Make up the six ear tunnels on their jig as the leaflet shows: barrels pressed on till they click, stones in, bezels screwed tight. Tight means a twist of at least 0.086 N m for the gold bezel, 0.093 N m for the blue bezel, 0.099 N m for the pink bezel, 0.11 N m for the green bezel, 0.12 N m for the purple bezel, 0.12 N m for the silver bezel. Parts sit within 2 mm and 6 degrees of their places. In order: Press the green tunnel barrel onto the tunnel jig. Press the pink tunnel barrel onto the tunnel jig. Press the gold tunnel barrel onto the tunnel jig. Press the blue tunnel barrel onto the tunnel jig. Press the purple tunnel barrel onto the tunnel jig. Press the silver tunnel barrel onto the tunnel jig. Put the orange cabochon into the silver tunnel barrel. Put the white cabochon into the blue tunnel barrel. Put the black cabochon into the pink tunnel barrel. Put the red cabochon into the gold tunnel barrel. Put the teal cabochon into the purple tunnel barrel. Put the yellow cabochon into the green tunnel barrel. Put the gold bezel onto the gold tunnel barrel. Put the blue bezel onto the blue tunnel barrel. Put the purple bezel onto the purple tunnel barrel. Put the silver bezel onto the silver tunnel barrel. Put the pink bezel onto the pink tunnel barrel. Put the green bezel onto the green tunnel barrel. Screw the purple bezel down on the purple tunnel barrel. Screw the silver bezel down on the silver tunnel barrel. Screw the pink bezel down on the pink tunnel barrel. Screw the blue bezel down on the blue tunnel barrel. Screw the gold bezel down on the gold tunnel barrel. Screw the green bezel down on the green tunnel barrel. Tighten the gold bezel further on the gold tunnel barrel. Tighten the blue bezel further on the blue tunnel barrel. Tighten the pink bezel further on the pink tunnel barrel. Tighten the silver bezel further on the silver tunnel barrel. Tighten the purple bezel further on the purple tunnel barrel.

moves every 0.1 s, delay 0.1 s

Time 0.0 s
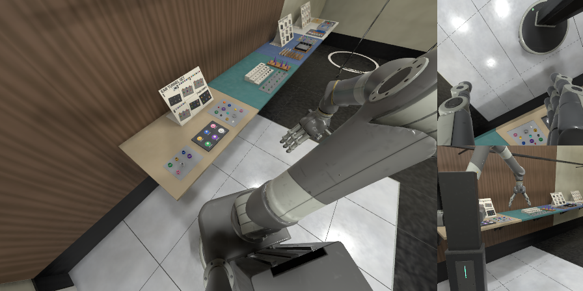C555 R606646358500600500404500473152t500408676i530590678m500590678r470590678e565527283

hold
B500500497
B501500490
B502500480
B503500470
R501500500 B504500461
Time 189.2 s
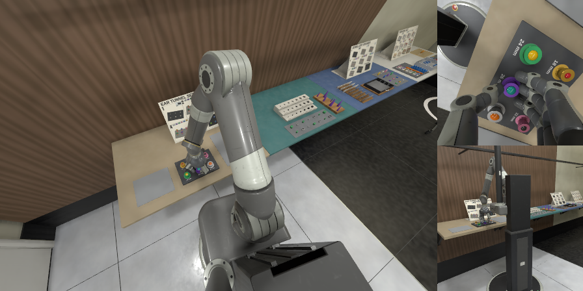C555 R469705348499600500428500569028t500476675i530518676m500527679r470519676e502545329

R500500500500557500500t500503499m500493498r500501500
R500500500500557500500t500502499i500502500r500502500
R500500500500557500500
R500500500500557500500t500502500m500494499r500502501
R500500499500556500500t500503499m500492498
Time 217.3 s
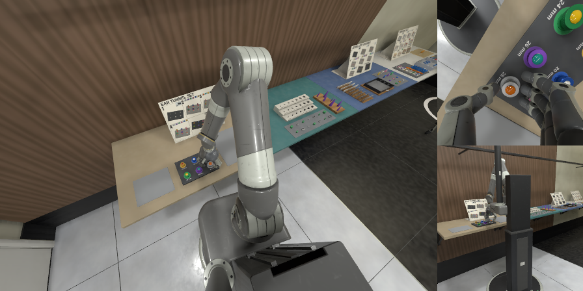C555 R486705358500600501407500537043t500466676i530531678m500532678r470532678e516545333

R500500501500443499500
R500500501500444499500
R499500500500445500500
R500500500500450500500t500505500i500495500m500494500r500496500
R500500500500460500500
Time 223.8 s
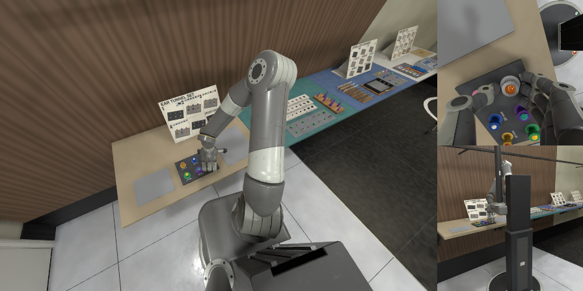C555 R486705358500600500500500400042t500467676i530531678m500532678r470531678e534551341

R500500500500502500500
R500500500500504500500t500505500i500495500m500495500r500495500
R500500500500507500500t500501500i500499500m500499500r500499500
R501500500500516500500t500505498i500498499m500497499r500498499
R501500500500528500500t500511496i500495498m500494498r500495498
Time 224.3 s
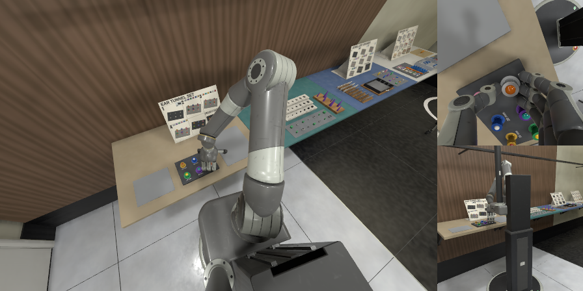C555 R486705358500600500491500400034t500471676i530526678m500528678r470526678e534551341

R500500500500539500500t500515495i500493498m500492498r500493498
R500500499500546500500t500513496m500492498
R500500499500550500500i500496499m500490497r500495499e486494494
R500500498500552500500t500510497i500498500
R499500498500552500500t500509498m500489498r500499500
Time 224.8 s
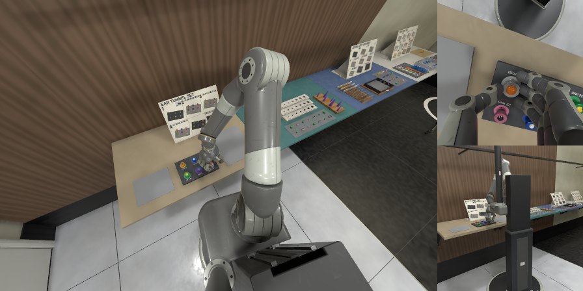C555 R487705358500600500420500440030t500475674i530519676m500528678r470519676e527548338

R499500498500553500500t500507499i500500501m500490498
R499500498500555500500t500506499i500502501m500491498r500502501
R499500499500556500500t500505499m500494499
R499500499500557500500t500503499i500503501r500503501
R500500499499558500500t500502500m500495499r500503501
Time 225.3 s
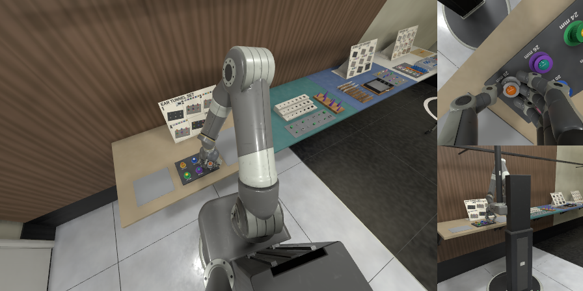C555 R487705358500600501409500541031t500474675i530520677m500528678r470520677e517545334

R500500500499558500500t500501500i500503501
R500501500500557500500m500495499r500502501
R499500499500557500500t500501499m500496499
R499500499500557500500
R500501500500557500500i500501500r500501500
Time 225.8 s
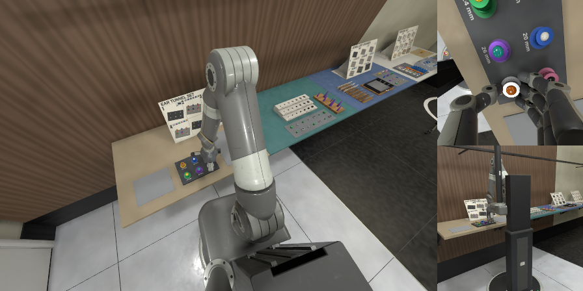C555 R486705357500600500498500600032t500474676i530523678m500529679r470523678e507544329

R500500500500557500500t500501500m500494499e486500494
R499500500500557500500t500503499i500500499m500494498r500500499
R499500500500557500500t500504499i500498499m500493498r500499499
R500500500500557500500
R500500500500556500500t500506499m500493498r500499500
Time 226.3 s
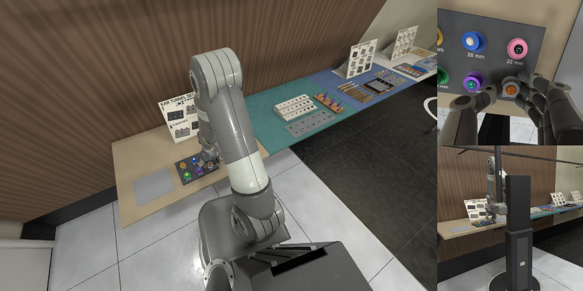C555 R486706358500600500589500545031t500473675i530523677m500528678r470522677e498544325

R500500500500556500500r500499500
R500500501500557500500i500499500m500492498r500498500
R500500501500558500500e481504490
R500500501500557500500m500493499r500499500
R501500500500551500500t500503499m500496499
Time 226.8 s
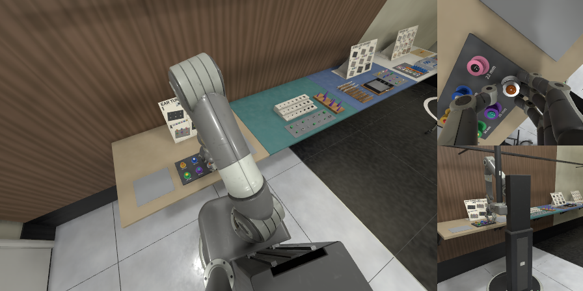C555 R486705358499600500579501439031t500474676i530522677m500528678r470521677e488545320

R501500500500541499500t500501500m500499500r500501500
R501499500500524499500t500499500i500502500m500501500r500502500
R501497499500499500500t500497500i500504500m500503500r500504500
R502495499500476500500t500496500i500505500m500504500r500505500e514493504
R501494499500458500500t500494499i500507500m500505499r500507500
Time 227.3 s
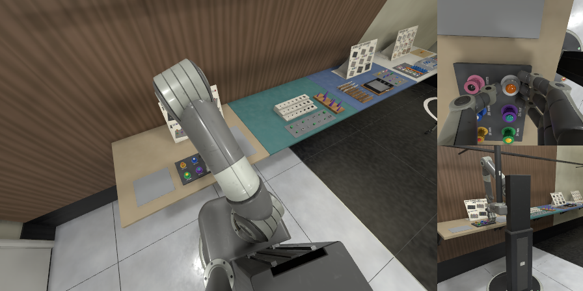C555 R486705358500600500549500413036t500471676i530524677m500530679r470523677e481546316

R499492500500448500500i500506501m500501500r500507501
R499491500500446500500t500497500
R500491500500446500500i500503501m500499500r500503501
R500491500500445500500
R499492502500445500500r500501500
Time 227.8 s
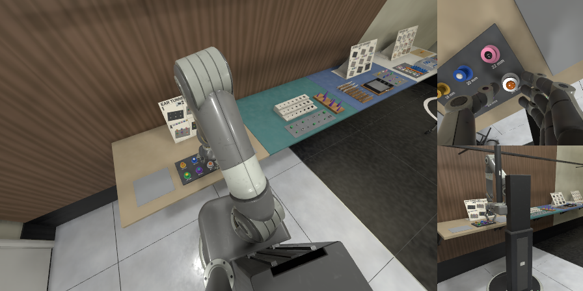C555 R486700358500600500600500495043t500466676i530531678m500532678r470531678e492541318

R498494504500446500500
R496496507500446500500t500502500i500499500m500499500r500499500
R495498510499446500500t500506498i500497499m500497499r500497499
R495499512499446500500t500502500i500499500m500499500r500499500
R494500514500446500500t500507498i500496499m500496499r500497499e518505515
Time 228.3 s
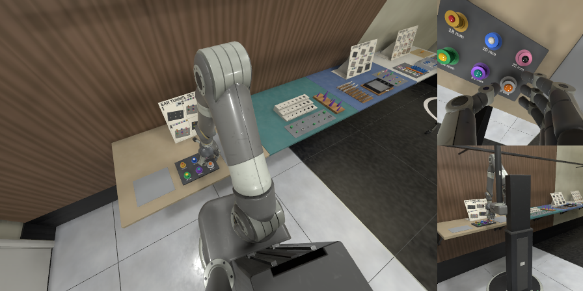C555 R484698362500600500552500585038t500469675i530530678m500530678r470530678e501539322

R493500514500446500500t500500501i500500501m500499500r500500501
R493500515500446500500t500505499i500497500m500497500r500497500
R493500515500446500500t500498501i500500501m500500501r500500501
R493500515500446500500
R494500514500446500500i500501500
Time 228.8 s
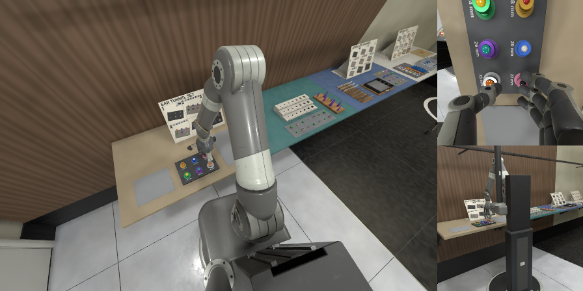C555 R480698370500600500451500587034t500471675i530528678m500528678r470528678e510543330

R495500512500446500500
R495502510500446500500
R496505508500446500500
R498508505500445500500
R499509502500445500500
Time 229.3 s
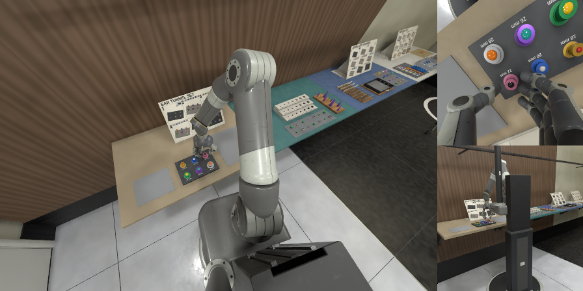C555 R478699375500600500400500499036t500470676i530529678m500529678r470529678e519548338

R500509501500446500500
R500509500500446500500
R500508500500451500500
R500506500500462500500
R499504500500475500500
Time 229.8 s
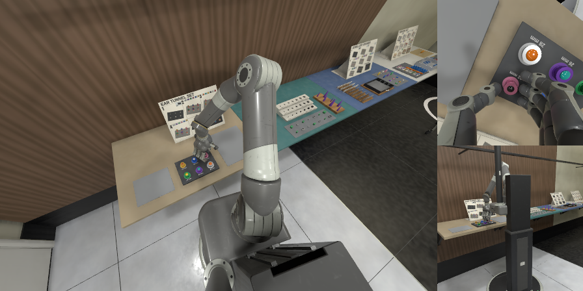C555 R477704376500600500446500416036t500470676i530529678m500529678r470529678e527555344

R500502500500489500500
hold
hold
R500500500500503500500t500503500i500497500m500496500r500496500
R499500500500506500500t500505500i500495500m500494500r500494500e501500500
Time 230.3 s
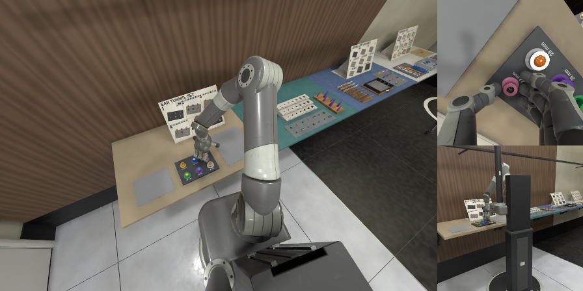C555 R477705376500600500460500408036t500470676i530529678m500529678r470529678e528557346

R499500500500516500500i500495500
R501500500500528500500t500505500i500495500m500495500r500495500
R501500500501539500500t500501499i500500499m500498499r500499499
R501500500500548500500t500506498i500498499m500495498r500497499
R500500500500552500500t500511496i500496498m500492497r500495498
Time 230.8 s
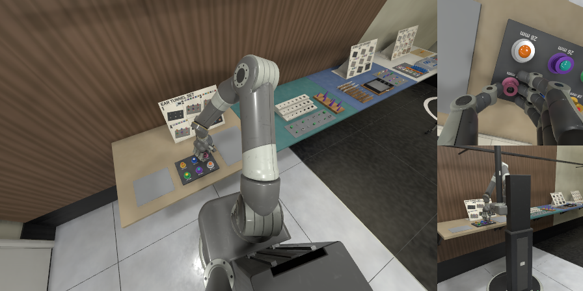C555 R477705376500600500420501440027t500474676i530523678m500524679r470522678e525555344

R501500499500554500500t500513495i500494498m500491497r500494498
R500500499500555500500t500511496
R499500499500556500500t500510497i500496500m500489497r500496499
R499499499501556500500i500498500r500498500
R499500499501556500500t500509497
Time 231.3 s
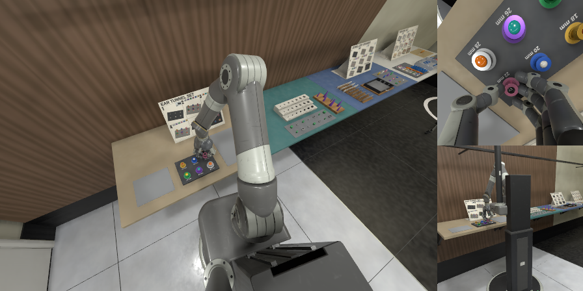C555 R477705375500600500409500542024t500478674i530517676m500525678r470516676e515552340

R499500499500556500500t500508498
R499500500500557500500t500507498i500501500m500490497
R499500500500557500500t500505499i500501501m500491498r500501501
R499500500500557500500i500502501r500502501e484498492
R499500500500556500500t500504499m500492498
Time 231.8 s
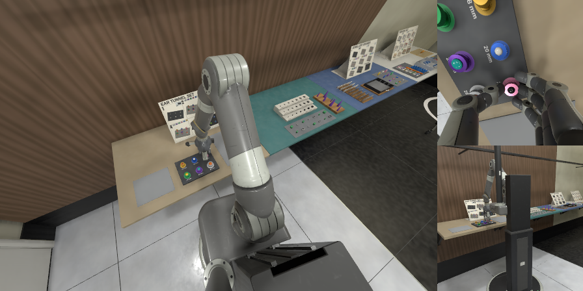C555 R477705375500600500497500600025t500477675i530518676m500525679r470516677e504550335

R500500500500556500500t500503499
R500500500500557500500i500502500r500502500
R500500500500557500500t500502499m500493498
R500500500500556500500
R500500500501556500500t500503499m500492498
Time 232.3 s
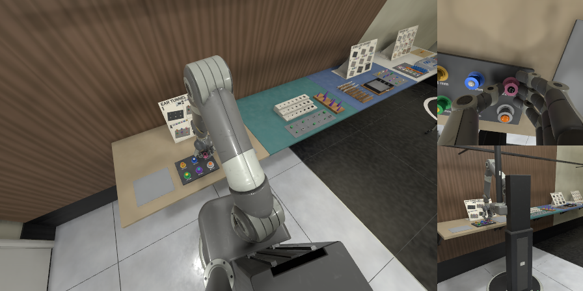C555 R477705375500600500588500547025t500476675i530520677m500525679r470518677e493550330

R500500500501557500500t500505499i500499500m500491498r500499500
R500500500500556500500t500506498
R500500500500556500500
R500501500500556500500i500499500m500492498e479506489
R499500500500548500500t500502499m500496499
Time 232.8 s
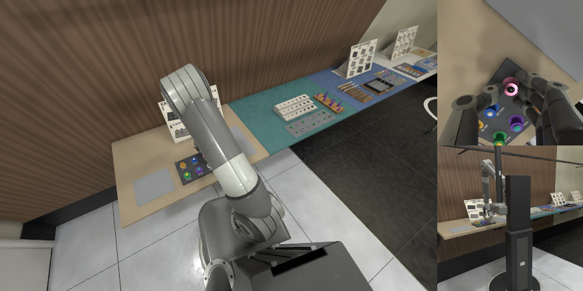C555 R477705376500600500582500443025t500476675i530519677m500524679r470517677e481552323

R500500500500537500500t500499500i500501500m500501500r500501500
R500500499500513500500t500498500i500503500m500502500r500502500
R500500499500485500500t500497500i500504500m500503500r500504500
R501499499500463499500t500496500i500505500m500504500r500505500
R502499500500450499500t500495500i500506500r500508500
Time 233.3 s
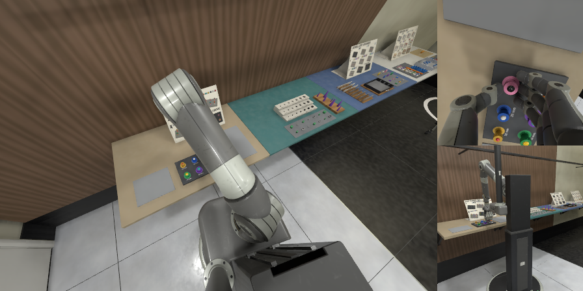C555 R477705376500600500566500425030t500474675i530522677m500527679r470520677e476553321

R500500500500444500500t500495500i500505501m500501499r500507501
R500500500500443500500t500497500i500504501r500506501
R500500500500443500500e525495513
R500500499499443500500
R500499500499443500500
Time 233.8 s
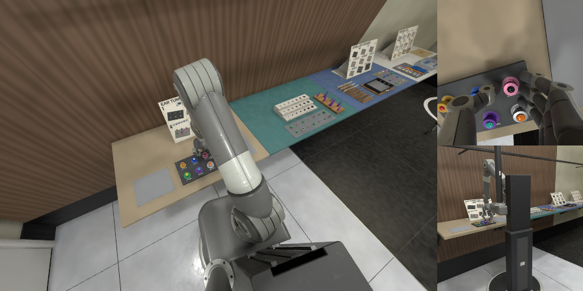C555 R477705375501600501597499524036t500469675i530527678m500529678r470528678e488550327

R500499500500443500500
R501500500500443500500
R501500499499444500500
R501500500499444500500
R500500500499443500500i500501500
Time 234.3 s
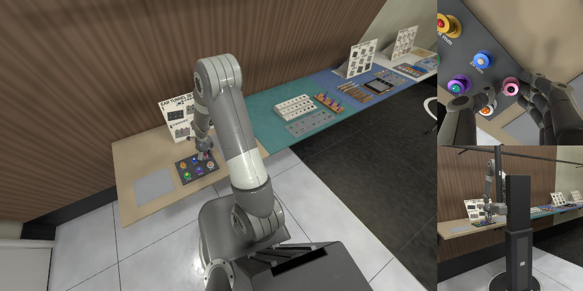C555 R477705375501600501521499598036t500469675i530528678m500529678r470528678e499549332

R500500500499443500500
R501500500500444500500
R501500500500443500500
R500500500499443500500
R500500501499443500500
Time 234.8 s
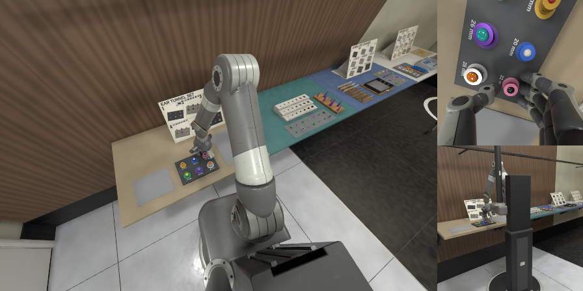C555 R477705375500600500421500562036t500469675i530529678m500529678r470528678e510550338

R501500501500444500500
R501500500500444500500
R500500500500445500500e522508510
R500500501500447500500
R500500501500448500500
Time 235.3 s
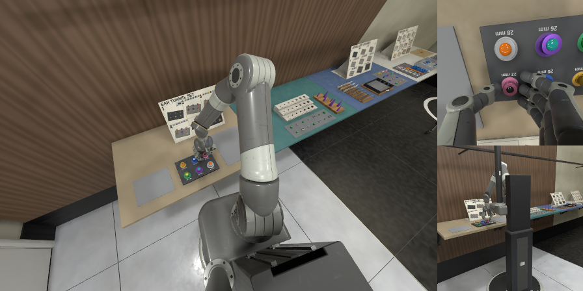C555 R477705376500600500409500459036t500469675i530529678m500529678r470528678e522554343

R499500500500452500500t500504500i500496500m500495500r500496500e519509508
R499500500500461500500
R501500501500479500500i500496500m500495500r500496500
R501501500500507500500t500504500i500496500m500495500r500496500
R500501499500531500500t500504500i500496500m500499500r500496500e486494495
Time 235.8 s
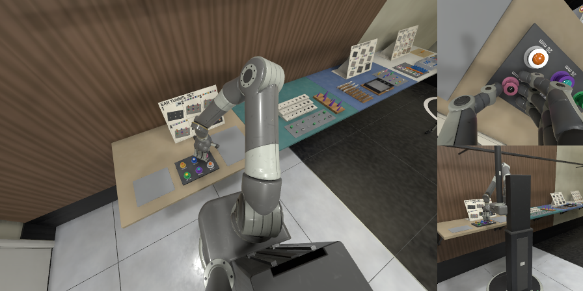C555 R477705376500600500453500412029t500473675i530525678m500525678r470524678e530557346

R500500500500545500500t500501500i500501500m500499499r500501500e478490491
R500500500500552500500t500506498i500498499m500495498r500498499
R501500499500555500500t500512495i500495498m500491497r500495498
R501500499500555500500t500515495i500493498m500490498r500493498
R500500499500556500500t500514495i500494498m500489497r500493498
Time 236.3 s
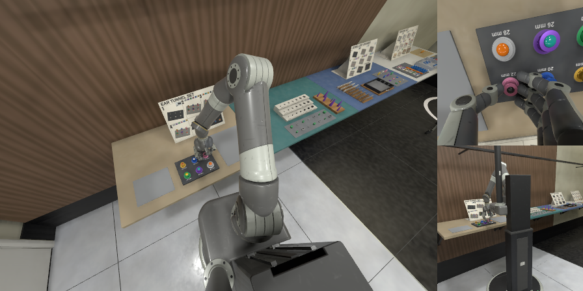C555 R478705376500600500401500485025t500477674i530520676m500525678r470520677e520553342

R499499499500557500500t500512496i500496499m500488497
R499500499500557500500t500510497m500486496
R498500499500557500500t500509498i500499501m500487497r500500501
R498500499500557500500t500507498i500501501m500489497
R499500499500556500500t500507498m500490498r500502501
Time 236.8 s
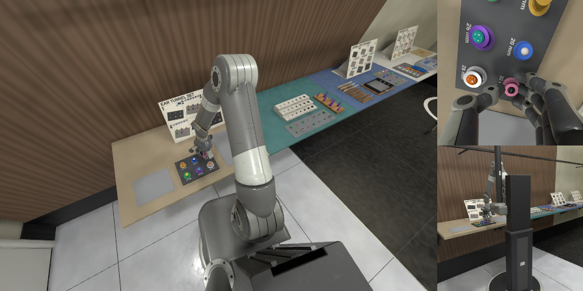C555 R477705375500600500443500582024t500478675i530516676m500525679r470515676e509550337

R499500500500557500500t500505499i500502501m500491498
R499500500500557500500t500503499i500503501m500492498r500502501
R500500500500557500500t500502499r500503501
R500501500500557500500t500502499i500503500m500493498
R499501500500557500500t500501499
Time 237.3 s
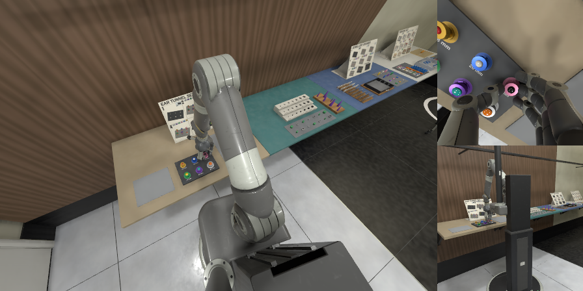C555 R477705375500600500549500587025t500477675i530518677m500525679r470518677e498549332

R500500500500557500500t500502499i500501500m500492498
R500500500500556500500t500504499
R500501500500556499500t500506498i500499500m500491497r500499499
R499500500500557499500t500507498i500498500
R499500500500557500500
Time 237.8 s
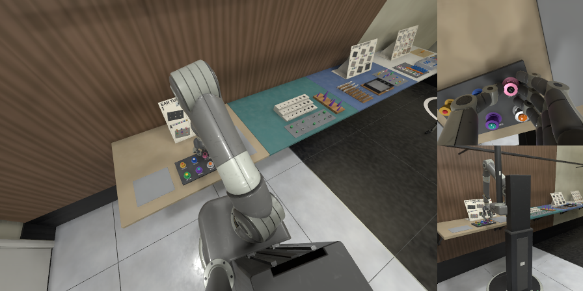C555 R477705376500600500600500495025t500476675i530520677m500524678r470518677e485551326

R500501500501557500500m500491498r500499500e480506490
R501500500501553500500t500504499m500494499
R500500499500543500500t500501500i500501500m500498500
R500500500500531500500t500499500i500502500m500501500r500502500
R500500500500515500500t500497500i500504500m500503500r500503500
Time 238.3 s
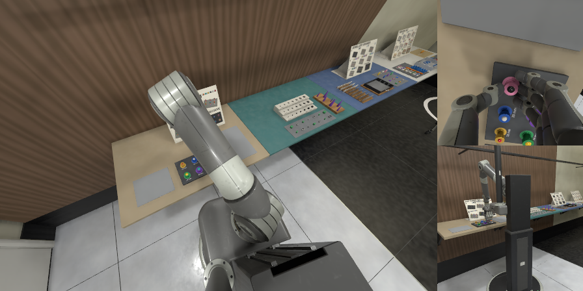C555 R477705376500600500553500415026t500476675i530518677m500525679r470517677e474554320

Rt500496500i500505500m500503499r500505500
R501500500500500500500t500496499i500505500m500504499r500505500
Rt500497500i500505501m500502500r500506501
R500500500500497500500t500497500i500504501r500505501
R501500500500485500500i500504501m500499500r500505501
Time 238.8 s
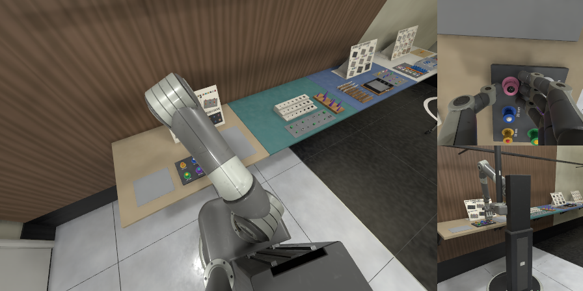C555 R477705376500600500546500411035t500472675i530525677m500530678r470524677e473555319

R501500499500471500500
R501500499500457500500
R500499500500447500500t500499501
R500499500500443500500
R500500500500442500500
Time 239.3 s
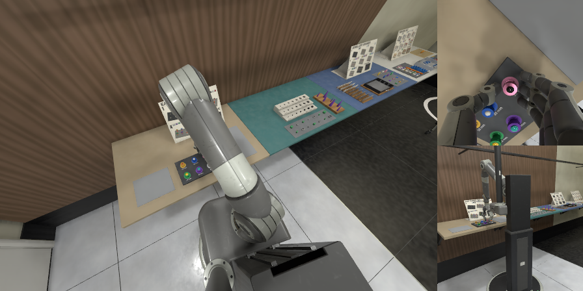C555 R477705376500600500594500467036t500470676i530528678m500529678r470528678e480552323

R500500500500443500500
R500500500500444500500
R501499499499443500500r500501501
R501499500499443500500
R500500500500443500500r500501500e524499512
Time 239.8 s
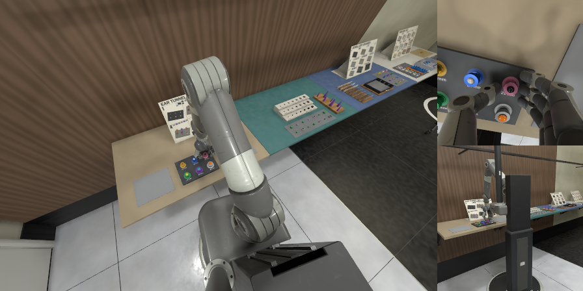C555 R477705375500600500571500571036t500469676i530528678m500529678r470528678e492550329

R500500500500444500500
R501500500499444500500
R501500500499443500500
R501500500500444500500
R501500500500444500500
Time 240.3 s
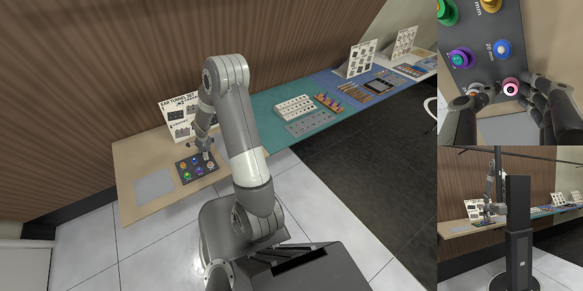C555 R477705375500600500468500595036t500469676i530528678m500529678r470529678e504550335

R500500500500443500500
R500500501499443500500
R501500500499444500500
R500500500500444500500
R500500500500444500500
